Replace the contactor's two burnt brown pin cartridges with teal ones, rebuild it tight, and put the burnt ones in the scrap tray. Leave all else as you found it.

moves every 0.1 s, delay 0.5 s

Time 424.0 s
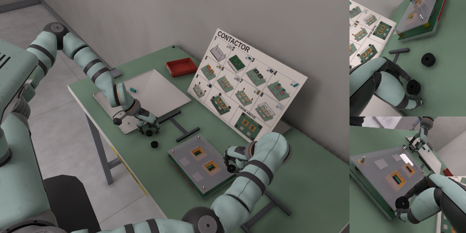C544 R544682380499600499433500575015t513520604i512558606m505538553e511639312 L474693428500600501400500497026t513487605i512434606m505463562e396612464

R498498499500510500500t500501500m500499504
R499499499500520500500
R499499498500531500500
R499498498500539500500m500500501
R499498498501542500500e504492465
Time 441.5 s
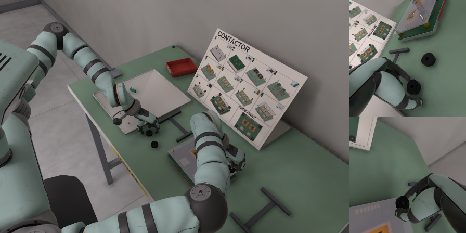C544 R543682379499600500596501472014t513522604i513560605m505536562e512621313 L474693428500600501400500497026t513487605i512434606m505463562e396612464

R499498499501457501500t499509498i501489498
R499498499501457501500t500510498i502488497m500500497
R499498499501458500500t500511497i502487496
R499498499501458500500t500512497i502486496m500500498
R499498499500457501500i502486496m500501498
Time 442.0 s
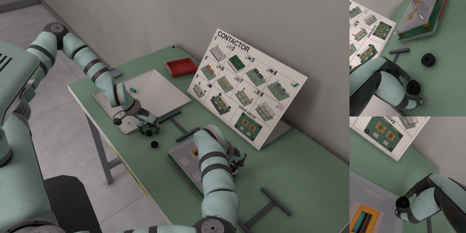C544 R544682379499600500593501537012t514522604i513557605m505536558e515624297 L474693428500600501400500497026t513487605i512434606m505463562e396612464

R499498500500458501500
R499498500501458501500
R499498499501457501500
R499499499501457500500
R498499500500462500500
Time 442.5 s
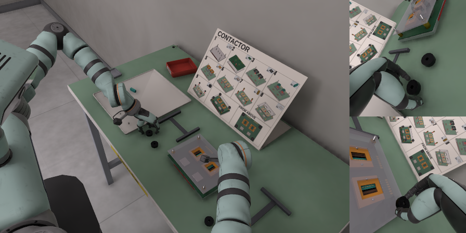C544 R544682379500600499529501596011t514523604i512557605m505536554e515632288 L474693428500600501400500497026t513487605i512434606m505463562e396612464

R498498500500472500500
R498499499500483500500
R498499499499493499500
hold
Rt498511497i502489497
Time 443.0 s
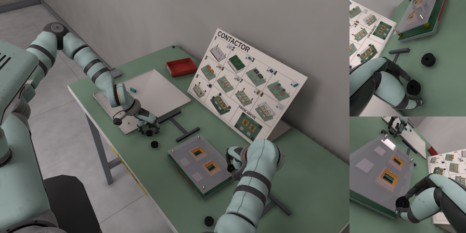C544 R544682380499600500457500590011t514523604i512557605m505537553e514638300 L474693428500600501400500497026t513487605i512434606m505463562e396612464

Rt498507498i502493498
Rt499503499i501496499
Rt501500500i499500500
Rt501500500i499501500
Rt501499500i500502500
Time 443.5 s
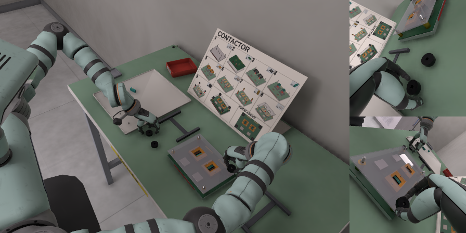C544 R544682380499600500433500574011t514523604i513556605m505537553e512638311 L474693428500600501400500497026t513487605i512434606m505463562e396612464

Rt500499500i500502500
Rt500498500i500503500
Rt500493500i500506500m500499503
Rt499494500m500500505
Rm500500506
Rm500500505
R499498499500506500500m500500504
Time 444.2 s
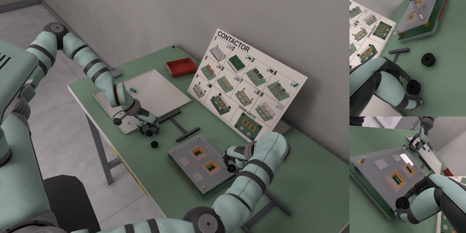C544 R544682380500600499433500575015t514520604i512559605m505537553e512638311 L474693428500600501400500497026t513487605i512434606m505463562e396612464

R499498499500515500500m500500503
R499498498500525500500
R499498498500535500500
R499499498500541500500m500500501
R499498498501543500500
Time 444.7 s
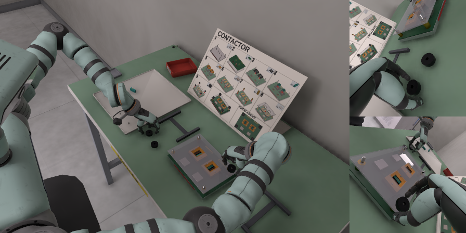C544 R544682380500600499433500575024t513514604i512564605m505537559e512638311 L474693428500600501400500497026t513487605i512434606m505463562e396612464

R499498499501543500500
R498498500501542500500
R498498500500542500500
R499498499500542500500
R499498500500543499500
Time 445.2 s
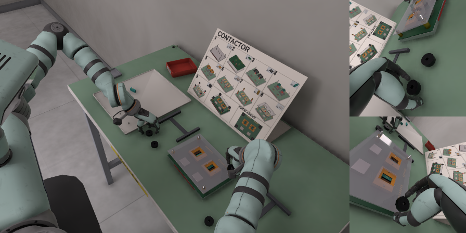C544 R544682380499600498480502598024t513514604i513564605m505537562e515637295 L474693428500600501400500497026t513487605i512434606m505463562e396612464

R499498500500543499500
R499498500500543500500
R499499500500543500500
R499498499499543499500
R499498499498543499500e493490541
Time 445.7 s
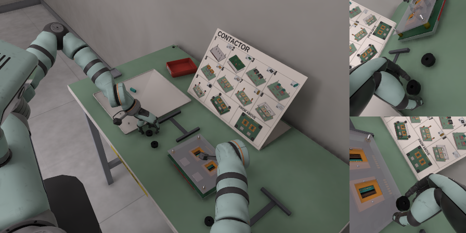C544 R544682379498600499558502581024t513514604i513564605m505537562e515628288 L474693428500600501400500497026t513487605i512434606m505463562e396612464

R499498500499537500500
R498497500499528500500
R498498499499517500500
R499498499499507500500
R499499498499502500500
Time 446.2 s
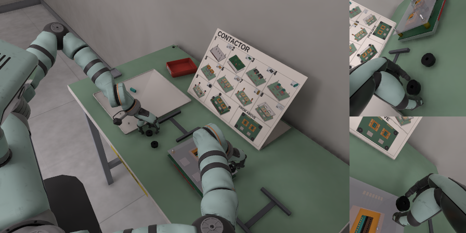C544 R544682379499600501599501513024t513514604i513564605m505537562e514624302 L474693428500600501400500497026t513487605i512434606m505463562e396612463

hold
hold
hold
Rt500503500i500498500
Rt500505500i500495500
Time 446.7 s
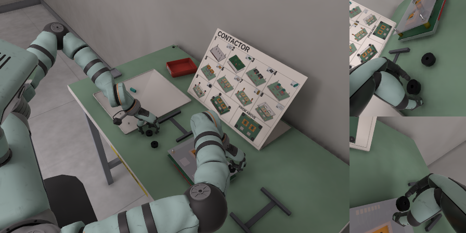C544 R543682380499600500595501469024t513514604i513564605m505537562e511620314 L474693428500600501400500497026t513487605i512434606m505463562e396612464

hold
Rt500504500i500495500
Rt500504500i500495500
Ri500498500
Rt500504500i500501500
Rt500504500
Rt500503499i501494499m500500499
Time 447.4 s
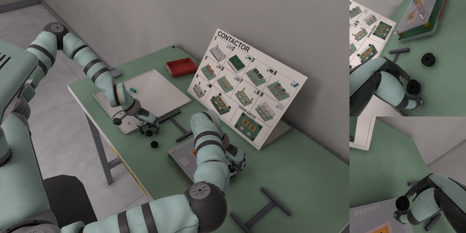C544 R543682380499600500595501469017t513518604i513560605m505537562e511620314 L474693428500600501400500497026t513487605i512434606m505463562e396612464

Rt500508498i501489498m500500497
R499498499500498500500t500506498i501491498
R499498499500490500500t501507498i501491498m500500497
R499498499501480500500m500500497
R499498499501469500500
R499498499500461500500m500500497
R499499499500458500500t499507498i501491498
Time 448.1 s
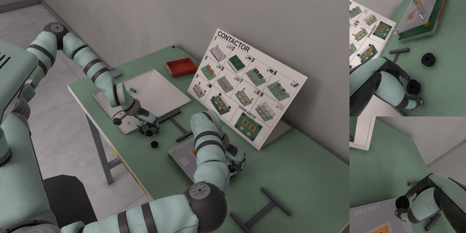C544 R543682379499600500595501469013t513522604i513558605m505537561e511620314 L474693428500600501400500497026t513487605i512434606m505463562e396612464

R499499499501458501500t499508498i501490498m500500498
R499498499501458501500t499510498i502488497m500500498
R499498499501457500500t499511498i502487497m500500498
R499498499501457500500
R499498499501457501500t500511497m500501498
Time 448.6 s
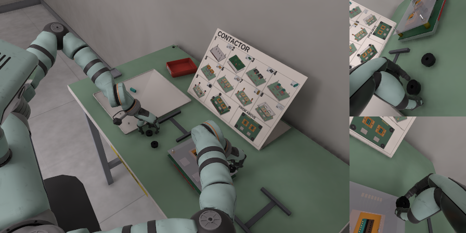C544 R543682379499600499596501529012t514523604i513558605m506537556e515625299 L474693428500600501400500497026t513487605i512434606m505463562e396612464

R500499499501458501500
R499499500501458501500i502487496
R499499500501457501500
R499499500501457501500
R499498500500457500500
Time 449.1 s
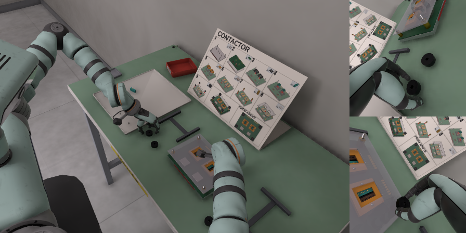C544 R544682379500600499551501586011t513523604i512557605m506537554e515629288 L474693428500600501400500497026t513487605i512434606m505463562e396612464

R498498500500459500500
R498499500500467500500
R498498500500477499500
R498498499500488499500
Rt498513496i502489497
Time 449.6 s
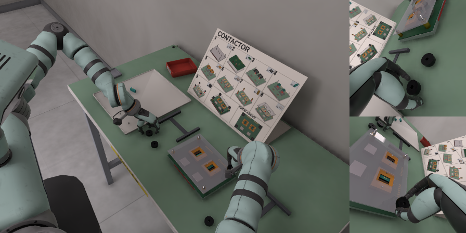C544 R544682380499600499473500596012t514523604i512556605m506538552e515637294 L474693428500600501400500497026t513487605i512434606m505463562e396612464

R498498499499500500500
hold
Rt499510498i501491498
Rt500503499i500497499
Rt501500500i500501500
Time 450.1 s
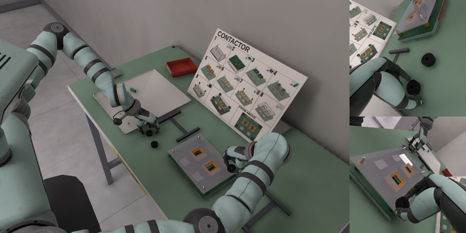C544 R544682380499600500433499574012t514522604i512556605m506538552e512638311 L474693428500600501400500497026t513487605i512434606m505463562e396612464

Rt500499500
Rt500499500i500502500
Rt500498500i500502500
Rt500494500i500506500m500500502
Rt500494500m500499505
R499499499
Rt499498500i500502500m500500505
R498498499500502500500m500500505
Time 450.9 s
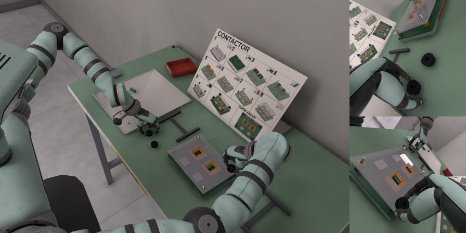C544 R544682380499600500433500575015t513520604i513558605m506538552e512638311 L474693428500600501400500497026t513487605i512434606m505463562e396612464

R498498498500510500500
R499499498500520500500m500499503
R499499498500531500500
R499498499500539500500
R499498499500542499500
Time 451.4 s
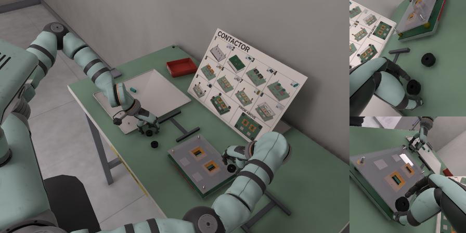C544 R544682380499600499433500575024t513514604i512564605m506537558e512638311 L474693428500600501400500497026t513487605i512434606m505463562e396612464

R499498499501542500500
R499498499501542500500
R499498499500542500500
R498498500501542500500
R499498500501543499500
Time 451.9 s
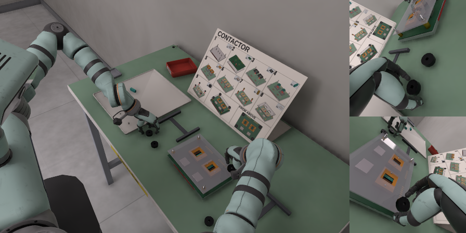C544 R544682380499600498473501596024t513514604i512564605m506536562e514639296 L474693428500600501400500497026t513487605i512434606m505463562e396612464

R499498500500543500500
R499498500500543500500e500489525
R499498500499543499500e499489531
R499498500499543499500e497491535
R499498499499543500500e494492538
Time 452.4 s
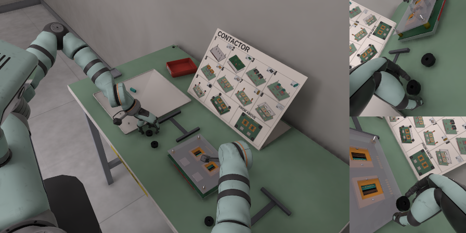C544 R544682379499600500558501581024t513514604i512564605m506536562e515629289 L474693428500600501400500497026t513487605i512434606m505463562e396612464

R499497499499541500500e492492539
R499498499499533500500
R499499499499523500500
R499498499499512500500
hold
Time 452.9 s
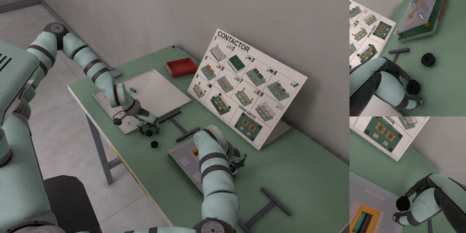C544 R543682380499600501599501513024t513514604i512564605m506536562e514623304 L474693428500600501400500497026t513487605i512434606m505463562e396612464

hold
hold
hold
hold
R500499499
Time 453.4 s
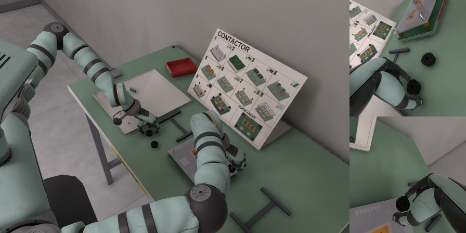C544 R543682380499600501595501469024t513514604i512564605m506536562e511621314 L474693428500600501400500497026t513487605i512434606m505463562e396612463

R500499498
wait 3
Rt500505500i500496500
hold
Rt500505500i500496500
Rt500504500i500496500
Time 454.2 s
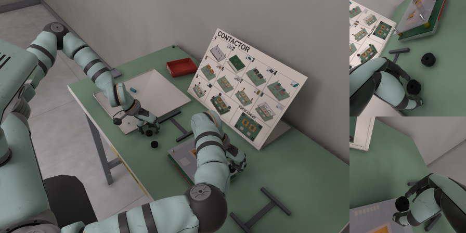C544 R544682379499600500595501468024t513514604i512564605m506536562e511621314 L474693428500600501400500497026t513487605i512434606m505463562e396612464

Rt500504500i500496500
Rt500504500i500496500
Rt500501500i501500500
Rt501505499i501496499
Rt501509498i501491498m500500498
Rt501512497i501489497m500500497
R499499499500494500500i501489497
R499499499500485500500t501512497i501488497m500500497
R499498499500475500500m500500497
R500498499500465500500t501509498i502490498
R500498499501459500500t500508498i502491498m500500497
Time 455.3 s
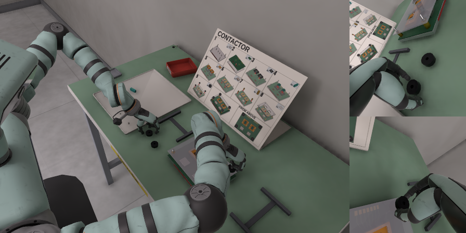C544 R543682379499600500595501468013t513521604i513558605m506536562e511621314 L474693428500600501400500497026t513487605i512434606m505463562e396612464

R499498499501457500500t500510498i502490498
R499498499501457500500t500511497i502489497m500500497
R499498499501458501500t500512497i502488497
R499499499501458501500m500501498
R499499499501457500500t499513496i501486496
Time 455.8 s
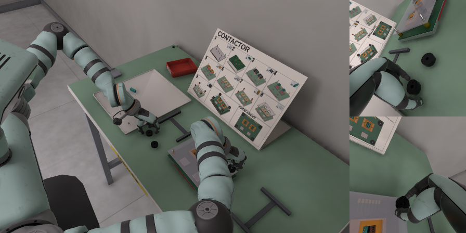C544 R544682379499600499600501505012t513522604i512557605m506536557e514623305 L474693428500600501400500497026t513487605i512434606m505463562e396612464

R499498499501457501500m500501499
R499498499500458501500
R499499499501458501500
R499499499501457501500
R499498499500457501500
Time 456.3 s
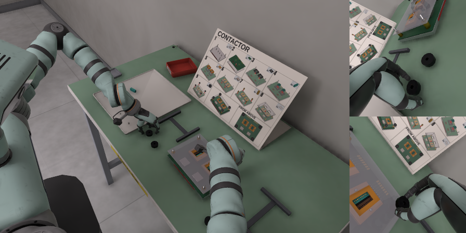C544 R544682379499600499565501576011t514523604i513557605m506536553e515629289 L474693428500600501400500497026t513487605i512434606m505463562e396612464

R499498499500458500500
R498498499501463500500t499511497
R498498499500472500500
R498498499500483500500
Rt499509498i502488497
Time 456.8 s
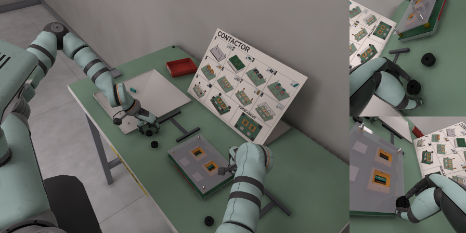C544 R544682379500600499488501599011t514524604i512557605m506537552e515637292 L474693428500600501400500497026t513487605i512434606m505463562e396612464

R498499499499499499500t499505499i501492498
Rt499504499i501494499m500500501
hold
R499498499t500503499i501497499
Rt500501500i500499500m500500499
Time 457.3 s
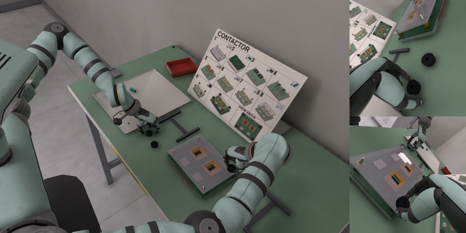C544 R544682380499600500434499575011t513523604i512557605m506537552e512638310 L474693428500600501400500497026t513487605i512434606m505463562e396612463

Rt500499500i500501500m500500499
Rt500499500i500501500
Rt500498500i500502500
Rt500497500i500503500
Rt500494500i500506500m500499504
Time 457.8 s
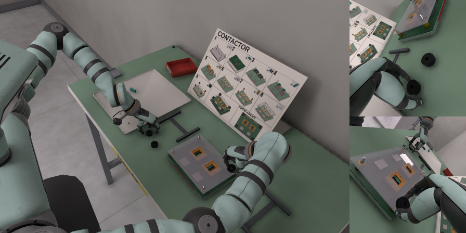C544 R544682380500600499434500575013t513522604i512557605m506537553e512638311 L474693428500600501400500497026t513487605i512434606m505463562e396612464

Rm500499506
Rt500496500m500498506
Rm500500505
R498499499500505500500m500501504
R499499499500515500500
R499499498500526500500e506500470
R499498498500535500500
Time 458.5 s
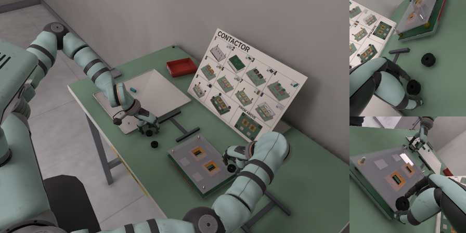C544 R544682380500600499434500575021t513516604i512564605m506536556e512638311 L474693428500600501400500497026t513487605i512434606m505463562e396612464

R499498498501541500500m500500501
R499498499501543500500
R499498499501542500500
R499498500501542500500
R498498500500543500500
